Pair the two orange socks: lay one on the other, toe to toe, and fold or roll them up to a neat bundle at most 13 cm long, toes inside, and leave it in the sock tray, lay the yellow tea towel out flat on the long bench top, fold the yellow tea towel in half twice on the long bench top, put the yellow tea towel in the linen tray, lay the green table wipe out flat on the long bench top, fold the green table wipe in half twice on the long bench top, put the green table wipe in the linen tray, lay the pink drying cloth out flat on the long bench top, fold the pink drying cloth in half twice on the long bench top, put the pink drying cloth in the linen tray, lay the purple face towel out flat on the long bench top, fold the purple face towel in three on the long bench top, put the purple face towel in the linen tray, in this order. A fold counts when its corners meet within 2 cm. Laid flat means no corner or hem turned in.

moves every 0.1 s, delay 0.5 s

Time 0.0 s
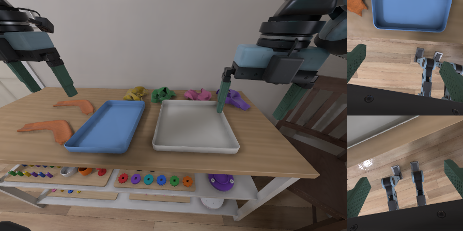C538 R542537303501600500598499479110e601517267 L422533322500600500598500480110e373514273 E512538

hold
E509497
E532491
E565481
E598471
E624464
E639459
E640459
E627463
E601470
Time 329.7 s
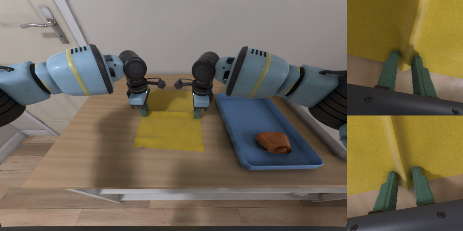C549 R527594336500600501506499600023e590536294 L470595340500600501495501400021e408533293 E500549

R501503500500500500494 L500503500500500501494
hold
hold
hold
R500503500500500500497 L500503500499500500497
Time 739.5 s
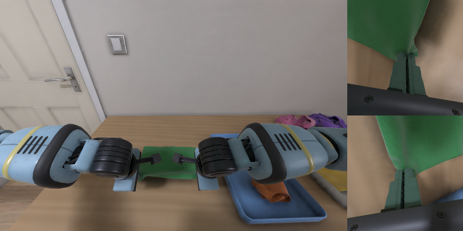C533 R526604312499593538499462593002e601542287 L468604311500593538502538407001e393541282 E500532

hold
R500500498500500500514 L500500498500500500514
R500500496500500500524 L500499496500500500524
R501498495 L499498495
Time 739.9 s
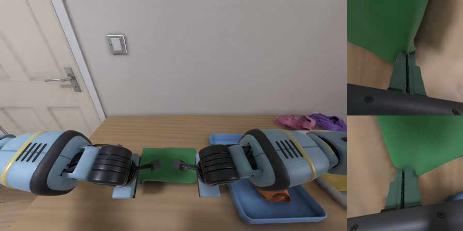C533 R526605310499593538499462593002e601542287 L468605310500593538502538407001e392541282 E500532

R503497495 L497498495
R508497496 L492498496
R513498498 L486497498
R516495499e516494491 L483495499
R517492500500500500506 L483492501499500500506
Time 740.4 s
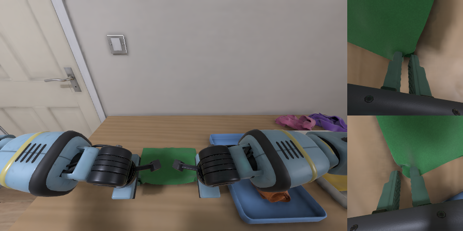C533 R526605309499593538499462593026e601542287 L468605309500593538501538407025e392541282 E500532

R512487500497502501500 L485488505497503500500
R507482501494505502508 L488484511495506499509
R505478502492508503500 L488481515492509498500
R505477500491510504507 L486480517490511498506
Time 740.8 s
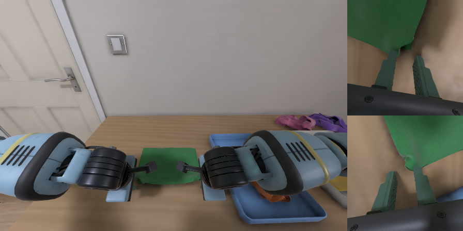C533 R531603308499593538499462593026e606541284 L463603307500593538502538407025e387540278 E500532

R504481499491511504500 L489483519490512499500
R503486499491512504504 L493487519491513499504e503493502
R504491499493513504500 L496491519492514500500
R504493498495514504504 L497493518493515500504
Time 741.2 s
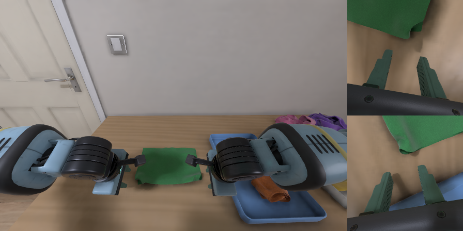C533 R535596308499595531506469595040e610537281 L457597311504595530494531405041e381537273 E500532

R503494498495514504500e502493497 L498494518494515500500
R502495499495515503505 L498495518494515501505
R501496499495515503500 L499496517494515501500
R500499498495514504500 L500498516494515501500
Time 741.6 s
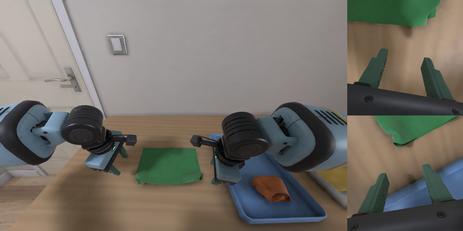C533 R536589307497598520523481596051e612535280 L454590318509598517479519404051e381534273 E500532

R500499499496511503500 L500499512496511501500
R500499500498507502500 L500500508498507500500
R500500499499503501500 L499500504499504500500
R500500499
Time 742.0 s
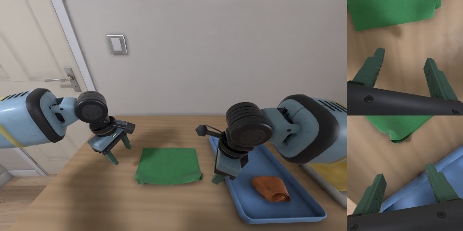C533 R537587307496599514544489589060e613534279 L453589326511599505457509410060e387535277 E500532

hold
hold
R493500500500502500500 L508500505500502500500
R486500499500505500500 L517499512500505500500
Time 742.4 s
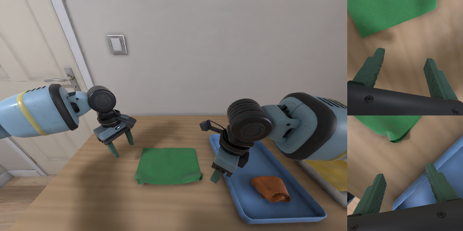C533 R537587306494599510556496582060e613535279 L453588331511599497444504417060e390535280 E500532

R480501499499508500500 L524500517500508501500
R477501499499510501500 L528500520500509501500
R474501499499511501500 L531501522500510501500e540497519
R473501499499511501500 L532501522500512501500
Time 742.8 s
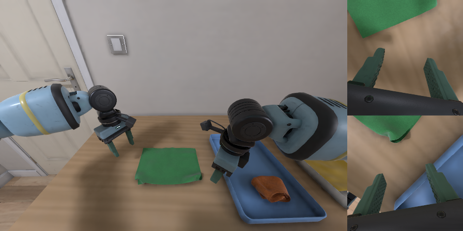C533 R535587306494599509558496581060e613535279 L455588333511599497442504419060e392535281 E500532

R472501499499512500500 L532501521500513501500
R472502498499514500500 L531502519500513501500
R472503498499515501500e473494510 L530503515500514501500
R473504499499515501500 L528503511501515501500
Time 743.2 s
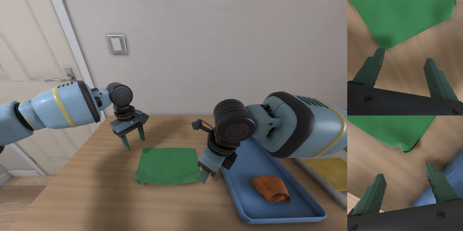C533 R526587305494599509568497573060e604534284 L465588340509599495433502426060e406535289 E500532

R476505500499515500500 L524502506501516501500e531500503
R480506501499516500500 L520502503501516501500
R482508503500516500500 L517506500501516500500
R483509504499515500500 L516510499501515500500
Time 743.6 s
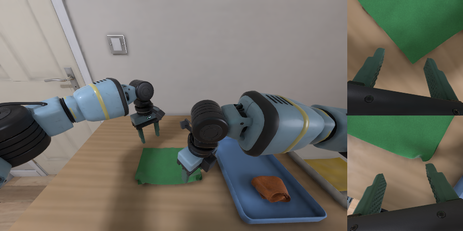C533 R514587305496600508582499558060e592532289 L479588348506600493419501441060e425536294 E500532

R484510506499515500500 L515510499502515500500
R486512508499516500500 L514512498502516500500
R489514509499516500500 L511514497501516500500
R490514508499515500500 L509514495501515500500
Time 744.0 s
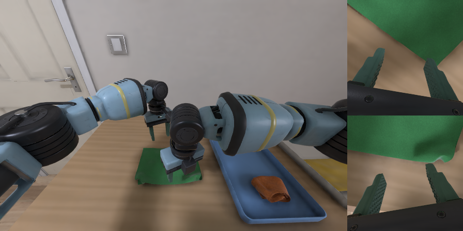C533 R504590305498600508593499537060e582533293 L488591350503600493407500463060e437537295 E500532

R493512507500512500500 L506511496501512500500
R497507505500508500500 L503507497501508500500
R499503502 L501504498
hold
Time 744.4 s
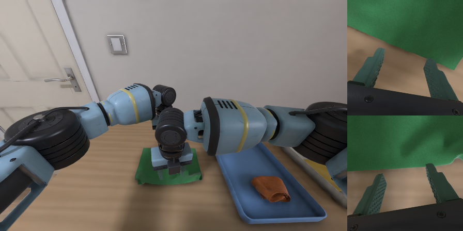C533 R497596309500600506599499511060e575536294 L494597349501600494401501488060e442540295 E500532

L500500500
R500500500
R500501500 L500500500
R500506498499500500500 L500506499501499500500e497498500
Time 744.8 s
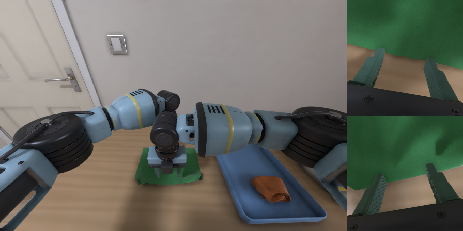C533 R496599311501600505600499501060e572538295 L496599347501600495400501498060e442542296 E500532

R501511496497499500500 L499512499503499500500
R501514497 L499514499
R500514499 L500514499
R500512500 L500513500
R500510500 L500511500
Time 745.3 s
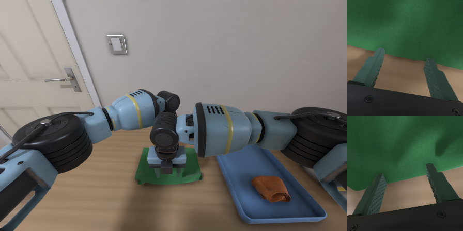C533 R496601310501600504600499501060e572538295 L496601347501600496400501497060e441542296 E500532

R500507500 L500508500
R500505500 L500506500
R500506500 L500507500
R501508500e500500500 L500509500
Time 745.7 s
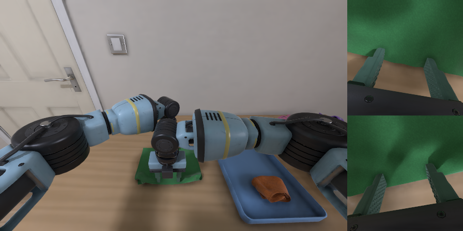C533 R496606310501600503600499502060e572542295 L495606347501600498400501497060e440544296 E500532

hold
R500508500500500500494 L500510500499500500494
hold
hold
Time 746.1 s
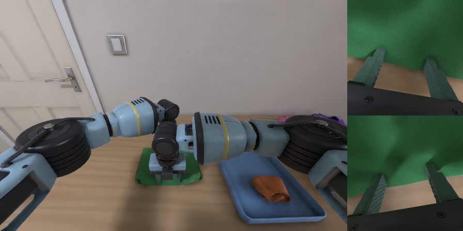C533 R496607310500600503600500502060e572543296 L495608348501600498400501497060e440545296 E500532

hold
R501508500499500500494 L500510499499500500494
hold
R501508500499500500497
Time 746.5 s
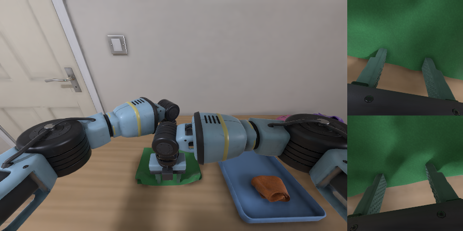C533 R496607310500600504600500502054e572542296 L495608348501600498400501497054e440546296 E500532

hold
R501508501500500500496 L500510500499500500493
hold
R500508501500500500493 L499510500499500500494
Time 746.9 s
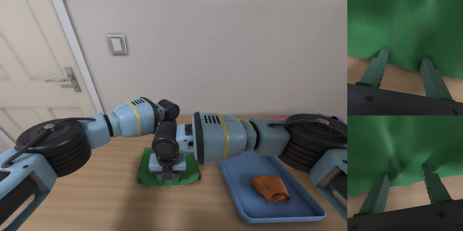C533 R496607310500600503600500502046e572542296 L495608348501600498400501497049e440546296 E500532

hold
L499510500499500500497
hold
hold
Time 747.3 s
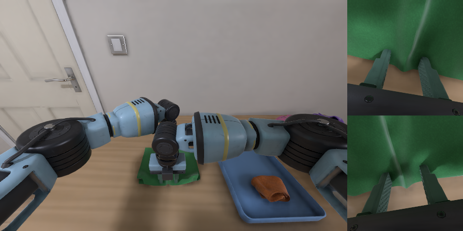C533 R496607310500600503600500502043e572542296 L495608348501600498400501497042e440546296 E500532

R501508500499500500494 L499510500499500501496
hold
R501508500500500500497 L500510500499500500497
hold
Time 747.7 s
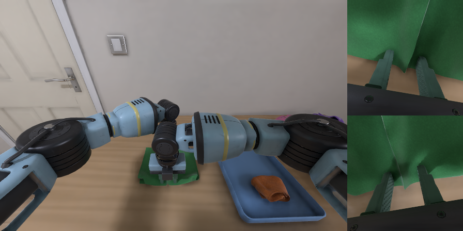C533 R496607310500600503600500502036e572542296 L495608348501600498400501497034e440546296 E500532

R500508501500500500496 L499510500499500500495
hold
R501508500499500500497
hold
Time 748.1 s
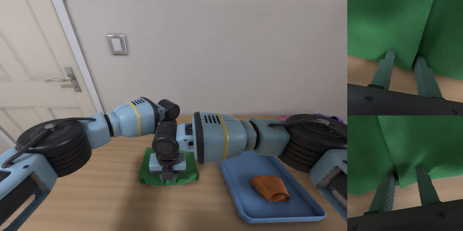C533 R496607310500600503600500502028e572542296 L496608348501600498400501497029e440546296 E500532

R500508501500500500495 L499510500499500501493
hold
hold
hold
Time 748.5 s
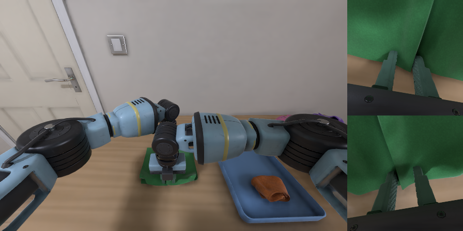C533 R496607310500600503600500502023e572542296 L496608348501600498400501497025e440546296 E500532

R500508500499500500492 L498510500499500500493
hold
hold
hold
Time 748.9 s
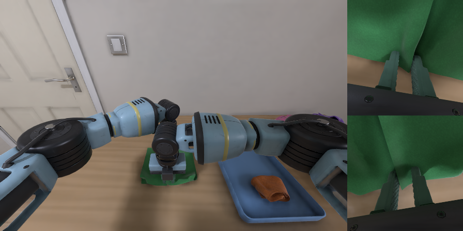C533 R496607310500600503600500502020e572542296 L496607348501600498400501497019e440546296 E500532

R500508500500500500495 L497510500499500501494
hold
hold
hold
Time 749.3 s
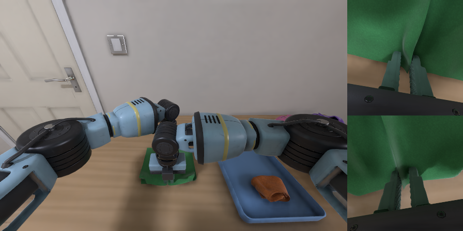C533 R496607310500600503600500502013e572542296 L496607348502600498400502497014e440546296 E500532

L497510500499500502494
hold
L498511500500500501495
L498511500500500501495
hold
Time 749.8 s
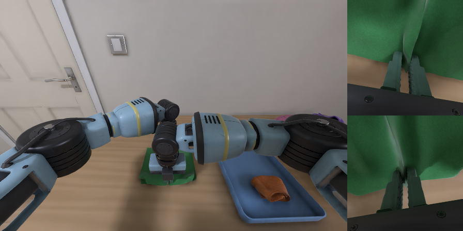C533 R496607310500600503600500502009e572542296 L496607348502600498400502497012e440546296 E500532

hold
hold
hold
hold
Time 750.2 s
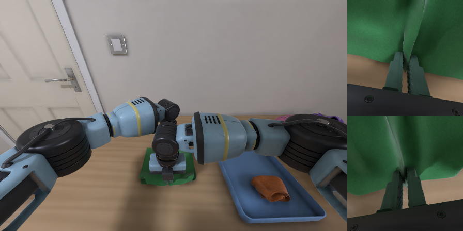C533 R496607310500600503600500502009e572542296 L496607348502600499400502497009e440546296 E500532

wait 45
R501506500 L498509500
R501505500 L498506500
R500503500 L498504500
R500502500 L498503500
R501501501500500500495 L498502500
R501500501 L498502500
R500499500 L499501500
R500498500 L499501500
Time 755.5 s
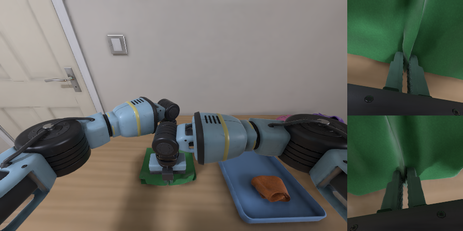C533 R496607310500600503600500502008e572542295 L496607347501600498400501497007e440545296 E500532

R500497500 L499499500
R500495500 L499497501
R500489500 L499490501
R500483500 L499483500499500500500
